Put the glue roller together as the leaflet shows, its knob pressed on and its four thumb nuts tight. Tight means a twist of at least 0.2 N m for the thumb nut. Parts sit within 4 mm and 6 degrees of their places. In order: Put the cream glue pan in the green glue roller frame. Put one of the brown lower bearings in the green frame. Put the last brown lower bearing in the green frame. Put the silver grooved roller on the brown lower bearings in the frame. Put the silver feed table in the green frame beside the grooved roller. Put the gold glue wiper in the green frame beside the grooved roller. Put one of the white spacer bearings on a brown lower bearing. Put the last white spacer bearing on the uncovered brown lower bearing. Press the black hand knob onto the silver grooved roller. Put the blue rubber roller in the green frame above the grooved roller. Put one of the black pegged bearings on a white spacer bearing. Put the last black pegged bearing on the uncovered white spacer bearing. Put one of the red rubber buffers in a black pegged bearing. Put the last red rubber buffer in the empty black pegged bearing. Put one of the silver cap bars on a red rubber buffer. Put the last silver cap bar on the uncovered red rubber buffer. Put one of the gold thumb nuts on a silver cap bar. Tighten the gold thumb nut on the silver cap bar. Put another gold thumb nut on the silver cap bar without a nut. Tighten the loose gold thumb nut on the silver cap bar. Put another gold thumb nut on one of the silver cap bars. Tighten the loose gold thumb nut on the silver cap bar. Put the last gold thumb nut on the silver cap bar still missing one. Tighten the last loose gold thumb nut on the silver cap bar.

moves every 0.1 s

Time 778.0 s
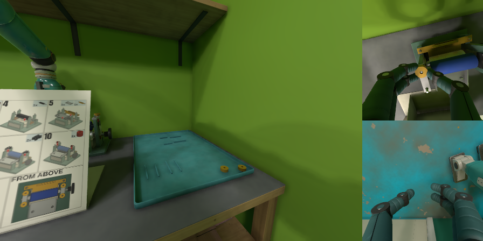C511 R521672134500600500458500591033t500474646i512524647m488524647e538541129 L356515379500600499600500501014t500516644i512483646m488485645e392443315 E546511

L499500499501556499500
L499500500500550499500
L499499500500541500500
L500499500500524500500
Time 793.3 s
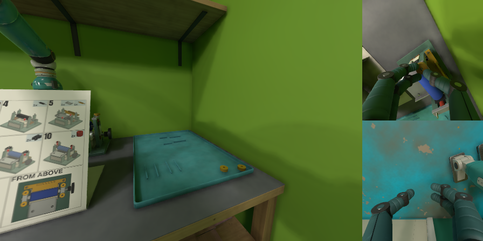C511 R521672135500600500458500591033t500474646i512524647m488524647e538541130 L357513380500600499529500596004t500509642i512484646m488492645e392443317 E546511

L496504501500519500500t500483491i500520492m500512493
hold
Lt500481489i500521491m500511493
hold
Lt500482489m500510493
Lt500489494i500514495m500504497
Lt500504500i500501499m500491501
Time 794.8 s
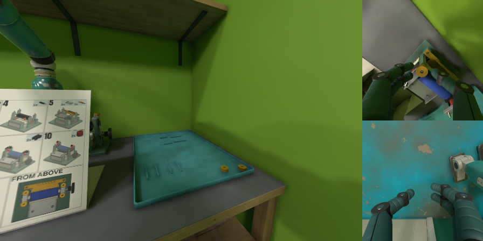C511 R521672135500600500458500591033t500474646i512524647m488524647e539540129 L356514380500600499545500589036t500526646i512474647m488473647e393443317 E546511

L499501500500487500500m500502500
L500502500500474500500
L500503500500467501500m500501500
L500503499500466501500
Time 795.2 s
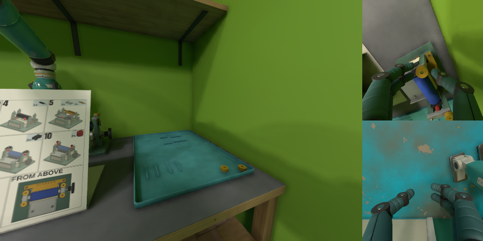C511 R521672135500600500458500591033t500474646i512524647m488524647e539540129 L356515380500600499507501600034t500526646i512475646m488475647e393443317 E546511

L500501499500478500500
hold
L500501501
hold
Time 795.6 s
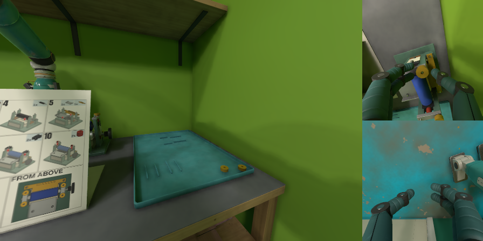C511 R521672135500600500458500591033t500474646i512524647m488524647e539540129 L356515380500600499494501600034t500526646i512475646m488475647e393443317 E546511

Lt500495500i500504500m500504500
L500501501t500494500m500505500
L500501502t500494500i500504500m500505500
L500501502t500494500i500504500m500505500
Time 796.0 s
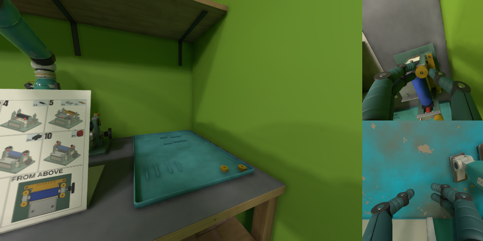C511 R521672135500600500458500591033t500474646i512524647m488524647e539541129 L356515380500600499494501600024t500520646i512479646m488479647e393444317 E546511

Lt500494500i500504500m500505500
Lt500494500i500504500m500505500
Lt500499499i500504500m500501500
Lt500493497i500503499m500504499
L500501501500501500500t500482491i500512495m500513495
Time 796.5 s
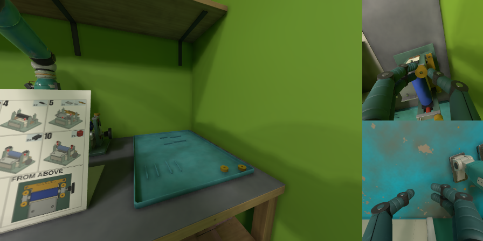C511 R521672135500600500458500591033t500474646i512524647m488524647e539541129 L356515380500600499495501600018t500517646i512482647m488482647e393444317 E546511

L500500501500510500500t500472485i500520491m500521491
L501500501500521500500t500470483i500522490m500524490
L501499500501527500500t500471484m500523490
L500499500501527500500i500524490m500522491
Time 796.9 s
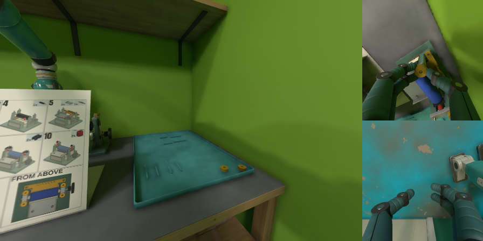C511 R521672135500600500458500591033t500474646i512524647m488524647e539540129 L356515380500600499525500597014t500514644i512481646m488485646e393444317 E546511

L499499500501517500500t500473485i500525489m500520491
L499499500500507500500i500526489
hold
hold
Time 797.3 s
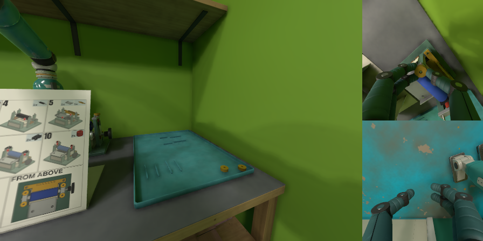C511 R521672135500600500458500591033t500474646i512524647m488524647e539540129 L357515380500600499535501594014t500514644i512481646m488486646e393444317 E546511

L498499500501511500500
L498499500501522500500
L499499500500527500500
L499499500500527501500
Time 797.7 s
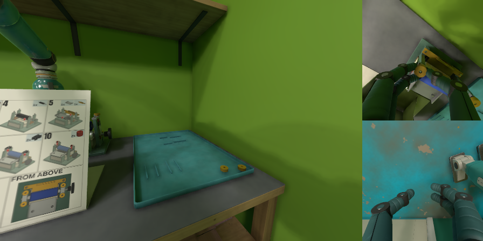C511 R521672135500600500458500591033t500474646i512524647m488524647e539540129 L357515380501600499558500582013t500514644i512481646m488487645e393444317 E546511

L498499500500518501500i500526488m500516492
hold
Li500528488m500512495
hold
L496498503501500500500t500480490i500522491m500508496
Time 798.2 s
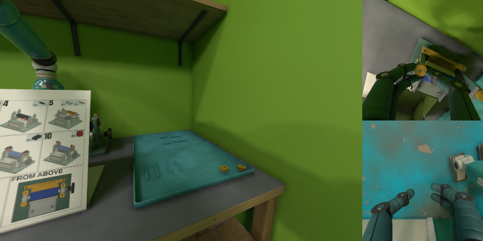C511 R521672135500600500458500591033t500474646i512524647m488524647e539540129 L357515380500600499570501571011t500513644i512480647m488490645e393443317 E546511

Lt500493498i500508498m500503499
Lt500501500i500499500m500499500
L496499502t500502500i500498500m500498500
Lt500503499i500497500m500497499
Lt500503499i500497499m500496499
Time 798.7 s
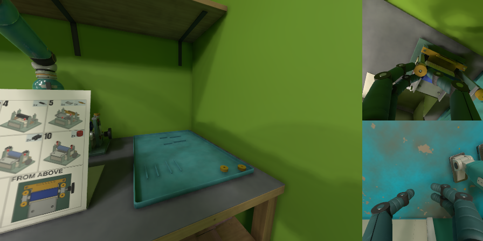C511 R521672135500600500458500591033t500474646i512524647m488524647e538541129 L357515380501600499570500571016t500516645i512478647m488488645e393443317 E546511

Lt500508501i500495500m500490501
Li500498500m500488502
Li500501500m500488502
Lm500494501
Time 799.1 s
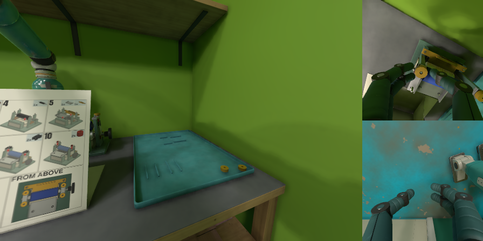C511 R521672135500600500458500591033t500474646i512524647m488524647e539541129 L356515380500600500570500571031t500524645i512475647m488476646e393443317 E546511

Lt500501500m500499500
Lt500501500m500502500
L500499500
L500496501
L500492501
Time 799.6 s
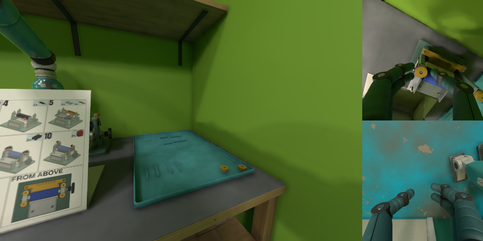C511 R521672135500600500458500591033t500474646i512524647m488524647e539541129 L356514380500600500570500571032t500525645i512476646m488476646e393443317 E546511

L500487500
L499483500
L499488500
hold
